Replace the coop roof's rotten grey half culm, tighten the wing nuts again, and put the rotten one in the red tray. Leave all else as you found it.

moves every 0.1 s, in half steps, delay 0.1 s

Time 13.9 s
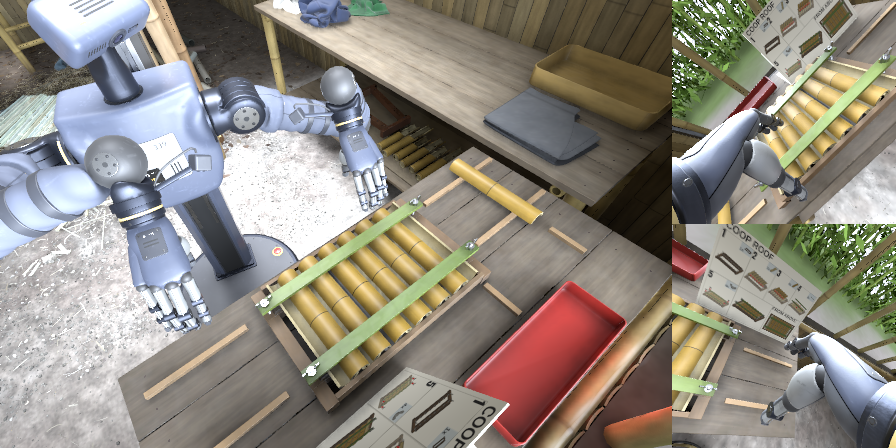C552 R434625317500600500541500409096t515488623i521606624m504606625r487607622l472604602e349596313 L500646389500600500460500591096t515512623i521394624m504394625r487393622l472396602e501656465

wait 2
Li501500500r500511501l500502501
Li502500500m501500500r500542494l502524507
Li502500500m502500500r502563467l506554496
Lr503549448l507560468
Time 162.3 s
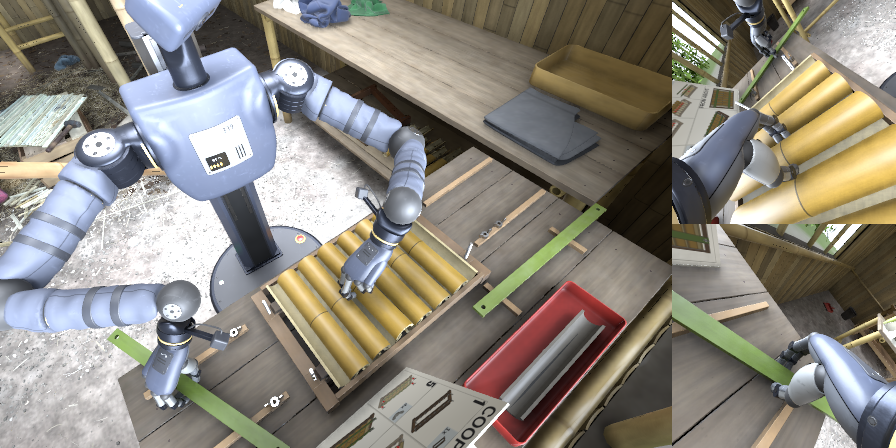C552 R410689294500600500453500412025t516527624i523567625m507566625r490542556l478542551e342635317 L501679346503600496578500562042t515482624i524425625m506424625r490458556l478459551e534654434

Lt500501500i500498500m500499500
Lt500502500i500497500m500497500
hold
L498500500
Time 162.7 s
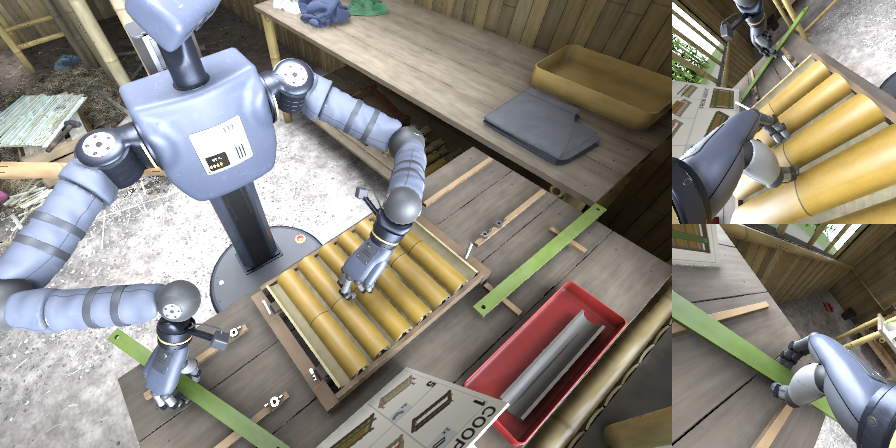C552 R410689294500600500453500412025t516527624i523567625m507566625r490542556l478542551e342635317 L501679346503600496578500562046t515484624i524422626m506423625r490458556l478459551e534654434

Lm500498500
Lm500498500
hold
hold
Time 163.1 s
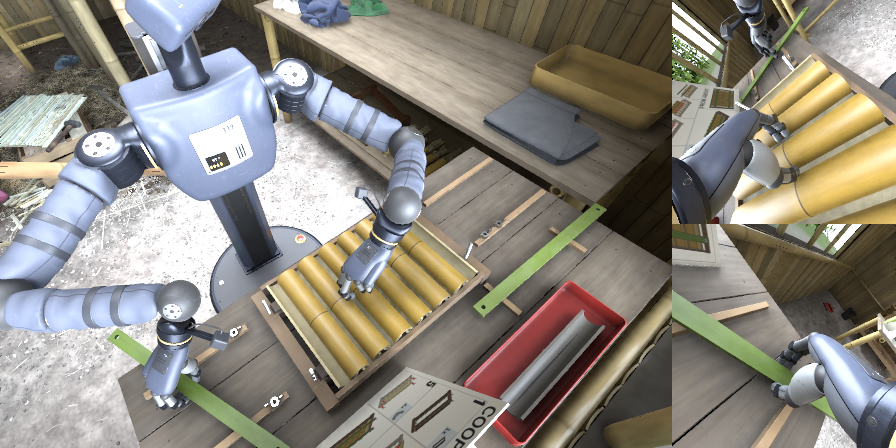C552 R410689294500600500453500412025t516527624i523567625m507566625r490542556l478542551e342635317 L501679346503600496578500562048t515484624i524422625m506422625r490458556l478459551e534654434

R500480500 L500480500t501501500i500499500m500498500
R500458502 L507460503500496500500
R503442505500494500500 L529448510500478502500t500501500m499500500r500502502l500501502
R511436514500488500500e503470495 L556448520501458504500m500501500r500502506l501502505
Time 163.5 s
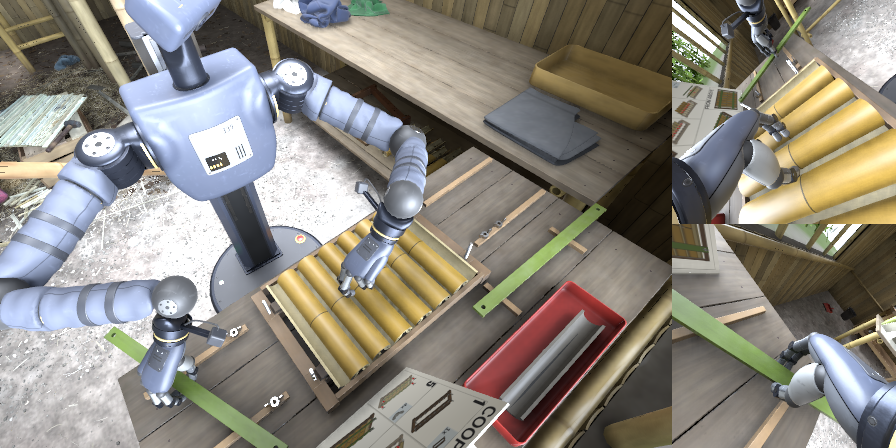C552 R411684294500600500454500411025t516527624i523567625m507566625r490542556l478542551e342634317 L501673346503600497576500564050t515485624i524421625m506420625r490458556l478459551e535652433

R543430527500478500500e526452486 L587456532499444506500r500501506l500501504
R577430540500468500500e550430478 L605466540500436508500
R603444547500462500500e577426478 L614478544502434510500r500500502l500500502e511486549
R615460546500462500500e593434483 L618484543502434508500r500500502e513476577
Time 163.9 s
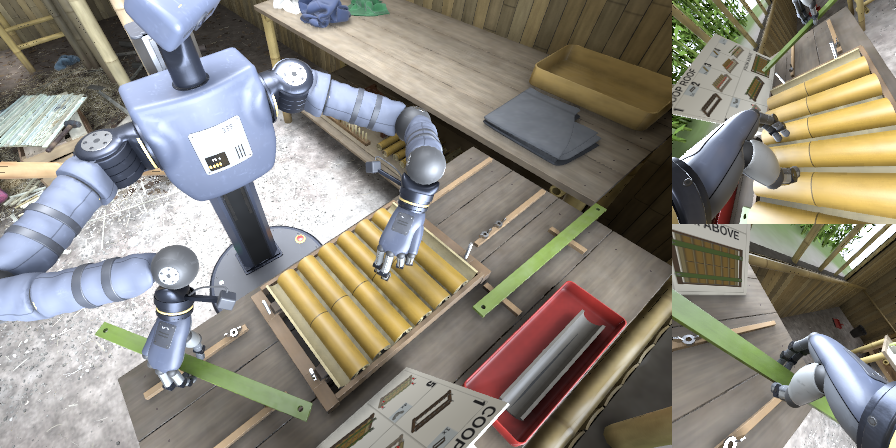C552 R425668302500600500475500403025t515527624i523567625m507566625r490542556l478542551e352620313 L524664354498600498537503593050t515485624i524421625m506421625r490460562l478460556e540647449

R621474545500462500500e600448490 L616492543500432508500r500500502
R623478544500462500500e602470496 L616490543499432506500r500500502l500500502
R625482546500462500500e601484502 L616496543502434508500r500500502
R627488543502462498500e598490509 L616500541502434508500
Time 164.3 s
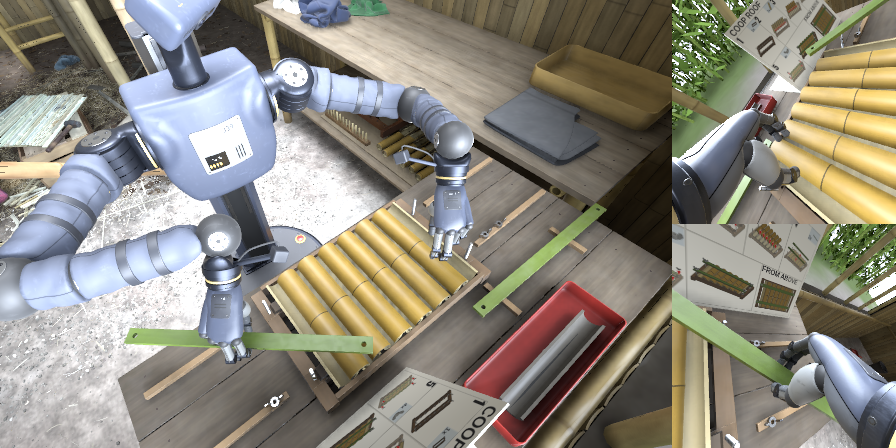C552 R452663312499600500503500400025t515527624i523567625m507566625r490542556l478542551e374612312 L549662364493600496487503599050t515486624i524421625m506421625r490460565l478460558e542641464

R626492541500462498500e598494515 L614504542501434506500r500500501l501500501
R626494541500462498500e595500520 L607506539501438506500
R626498541500462498500e594504526 L585510532501450504500
R628502539500462498500e589518529 L558514522500464502500
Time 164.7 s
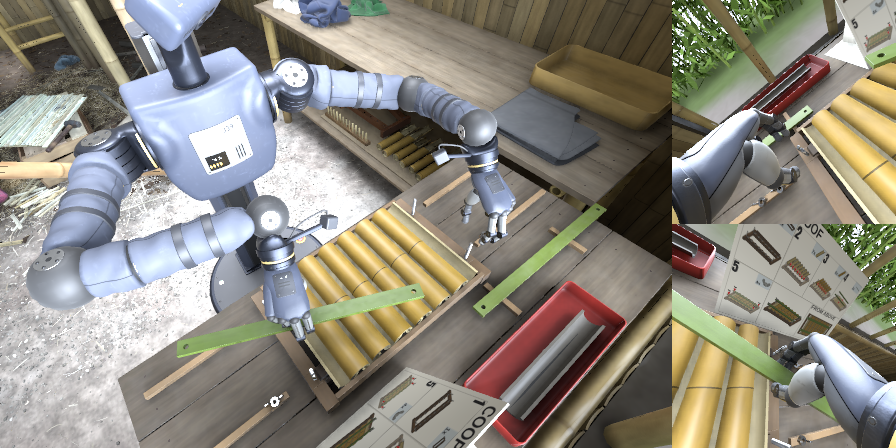C552 R475662320499600500528500404025t515527624i523567625m507566625r490542556l478542551e390611315 L569663371490599493449501586050t515486624i524421625m506421625r490460566l479460559e542639469

R627504537502462498500e588520536 L529510512500480502500
R627508535502462498500e590516543
R624512533500466498500e583514549
R615516529500472498500
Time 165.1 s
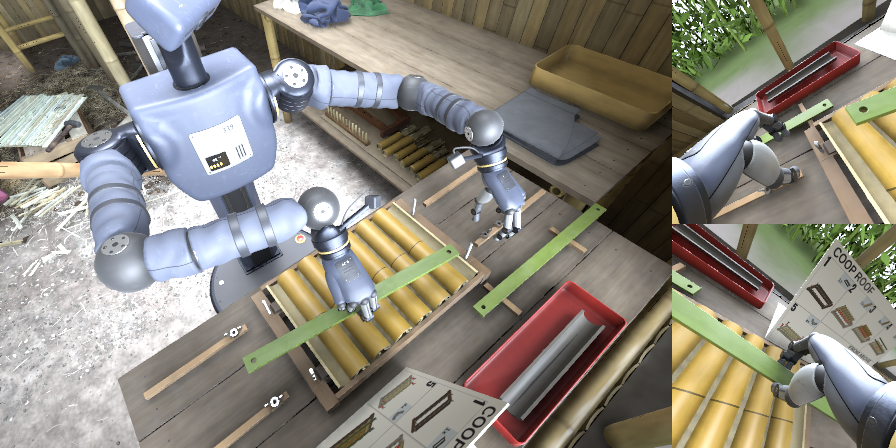C552 R503663328499600501553501415025t515527624i523567625m507566625r490542556l478542551e410614323 L575665373490599492438500579050t515486624i524421625m506421625r490460566l479460559e541639470

R590518519499484496500
R561516509499494496500
R531510501
hold
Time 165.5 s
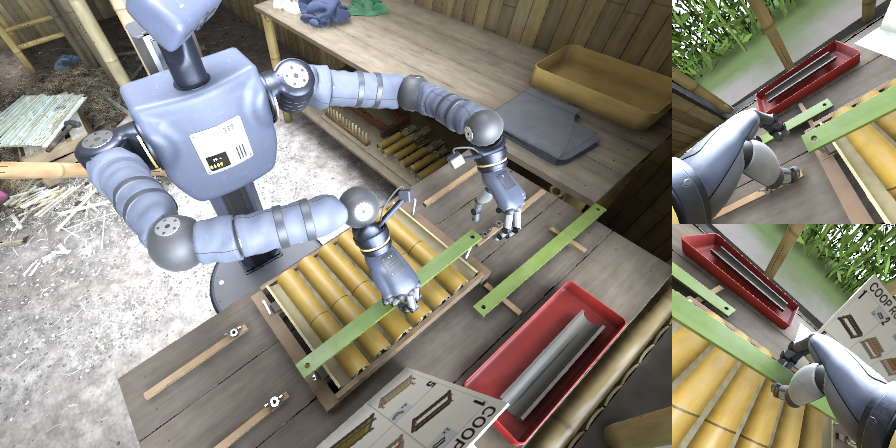C552 R521667332499600500562501422025t515527624i523567625m507566625r490542556l478542551e425617334 L575665374490599492438500579050t515486624i524421625m506421625r490460566l479460559e541639470

hold
hold
hold
L490504490t500499500i500501500
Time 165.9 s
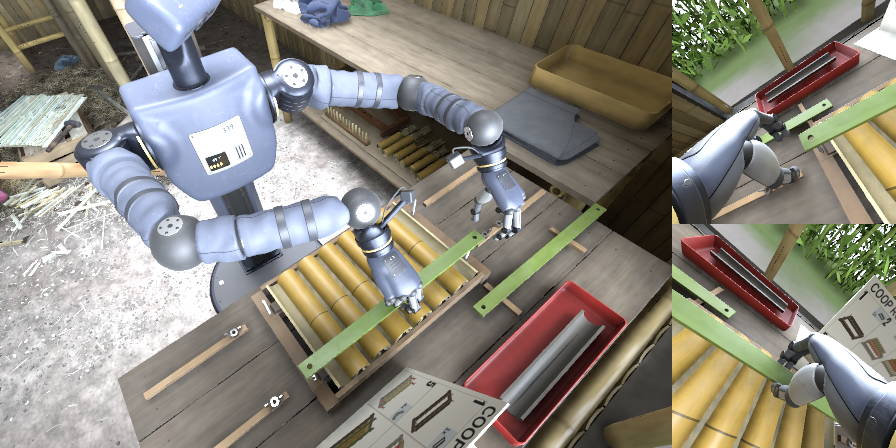C552 R521667332500600500562500421025t515527624i523567625m507566625r490542556l478542551e426618335 L575665373490599492439500579050t515486624i524421625m506421625r490460566l479460559e541639470

L478508483500502500500t500494500i499503500m500503500r500500499
L472506478t500498500i500502500r499500500
L472504478t500494499i500504499m500503499r500500499
L473500479t500500499i500501500m501500500r500500501
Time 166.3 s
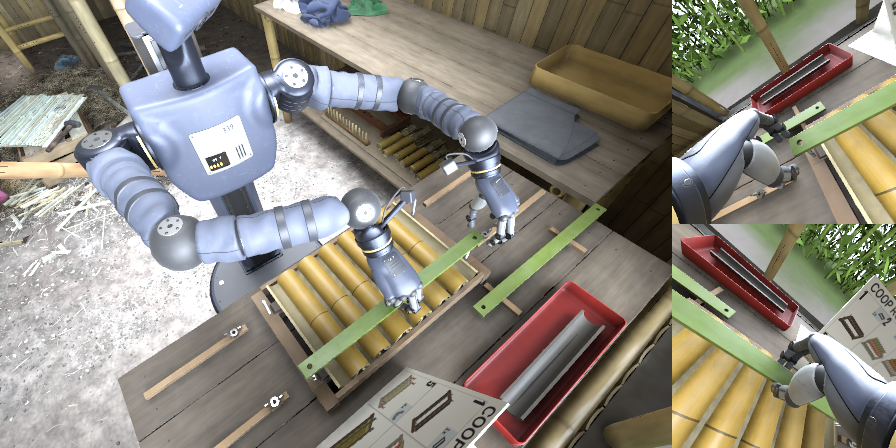C552 R521667332500600500562500421025t515527624i523567625m507566625r490542556l478542551e426618334 L570666370490599492439500579044t515482625i524423625m506423625r490460566l479460559e541640469

L476500483t500501500m500501500
L485500489
L495498495
hold
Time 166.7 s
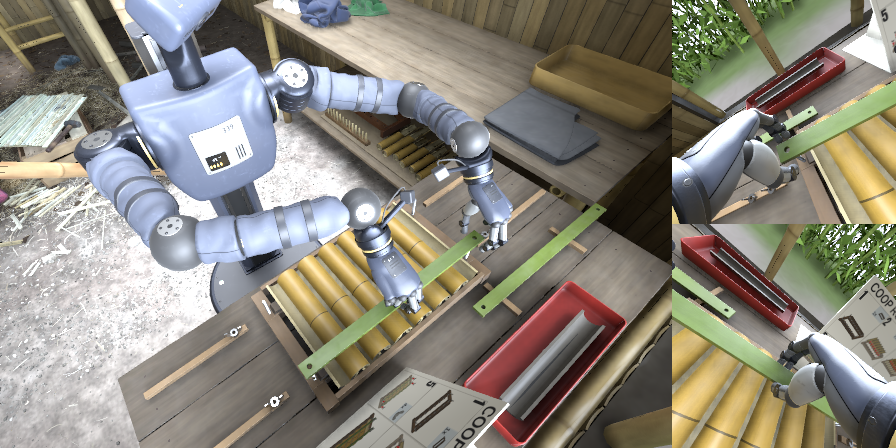C552 R521667332500600500562500421025t515527624i523567625m507566625r490542556l478542551e426618334 L566666367490599492439500579043t515482624i524424625m506425625r490460566l479460559e542641466

hold
L498500500
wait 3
Lt500495500i500505500m500504500
hold
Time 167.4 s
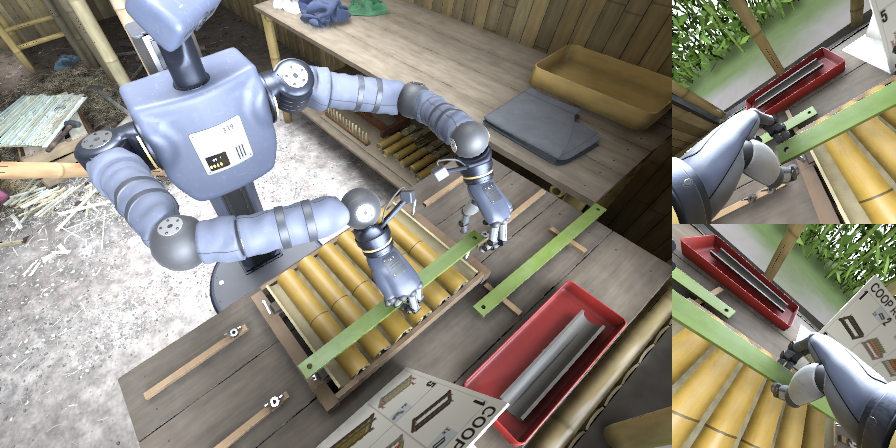C552 R521667332500600500562500421025t515527624i523567625m507566625r490542556l478542551e426618334 L566666367490599492439500579043t515482624i524424625m506425625r490460566l479460559e542641466

Lt500495500i500505500m500504500
Lt500496500i500505500m500504500
Lt500496500i500505500m500504500
Lt500496500i500505500m500504500
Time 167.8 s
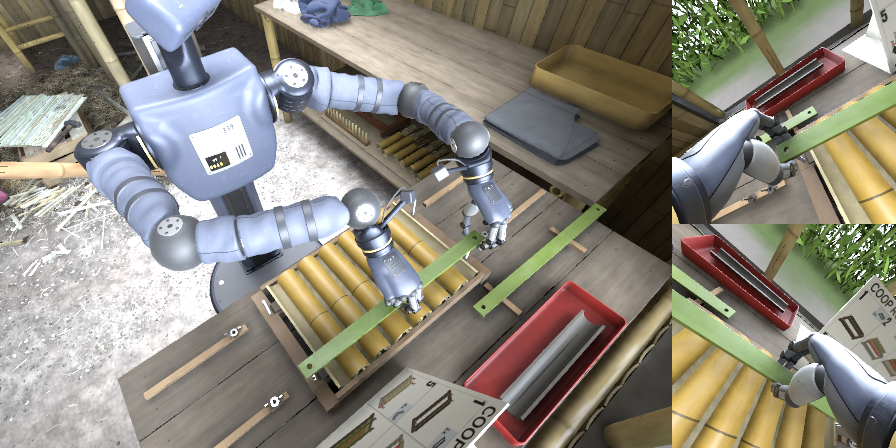C552 R521667332500600500562500421025t515527624i523567625m507566625r490542556l478542551e426618334 L566666367490599492439500579030t515476624i524431626m506431625r490460566l479460559e542641466

Lt500496500m500504500
Lt500501500i500500499m500505500
Rm499487495r500501500 Lt500493498i500504499m500502499r500500499
Lt501482495i499509497m500506497r500500497l500500498
Lt502472490i498514496m500510495
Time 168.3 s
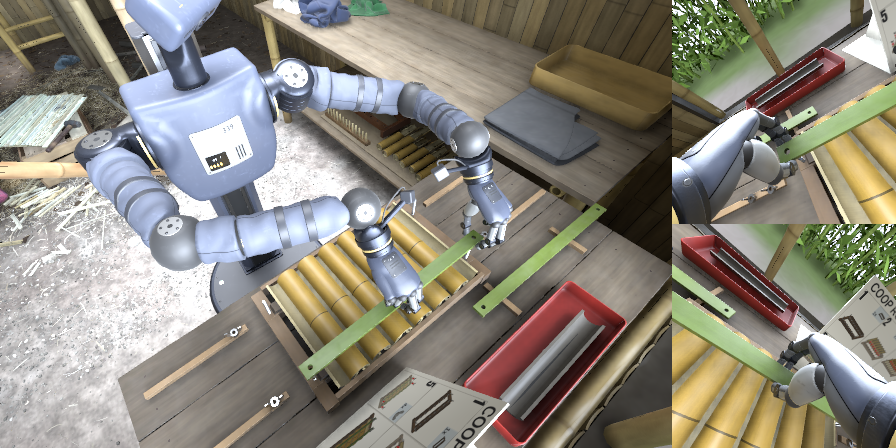C552 R521667332500600500562500421024t515527624i523567625m506566625r490543556l478542551e426618334 L566666367490599492439500579026t515475624i524434625m506434625r490460566l479460559e542641466

Lt503471490i498515495m499512495r500500497l501500497
Li498515496r500500497
R500502500 L500502500t503473491r500500497l501499498
R500506500 L500508500r500500497l500500498
R500508498 L500514500i498515495r500500497l500500498
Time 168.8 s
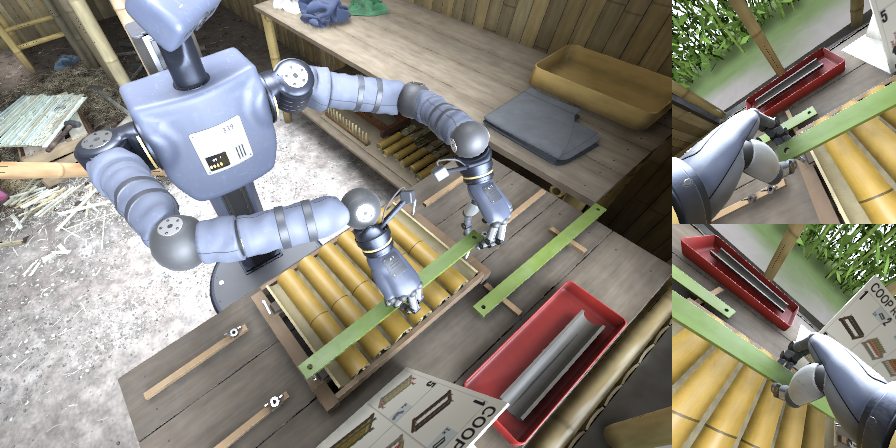C552 R521667332500600500562500421024t515527624i523567625m506566625r490543556l478542551e426618334 L566666366490599492439500579024t515473624i524434625m506434625r490460562l479460556e541641466

R498508498 L498514500
R498506498 L498510500r500499497l500499498
hold
hold
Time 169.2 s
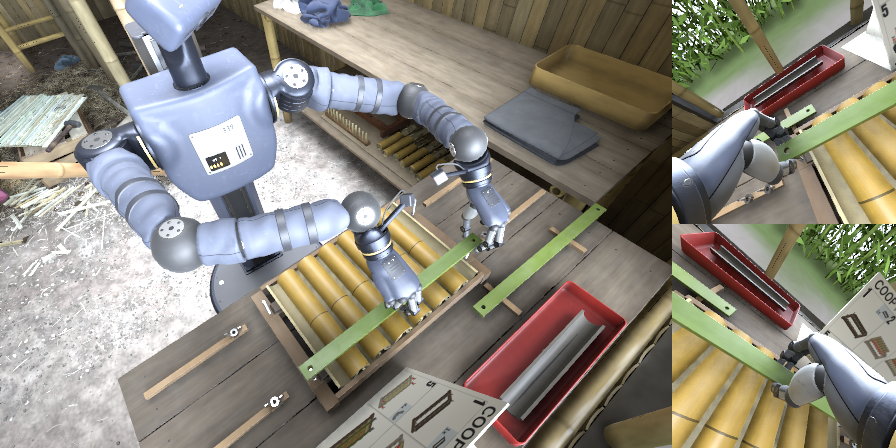C552 R521669332500600500562500421024t515527624i523567625m506566625r490543556l478542551e425619334 L566669366490599492439500579024t515474624i524435625m506434625r490460558l479460553e541642466

L500500500r500499499l500499499
hold
hold
Lr499499499l500500499
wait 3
R498502500 L500504500
R498506500 L498506500
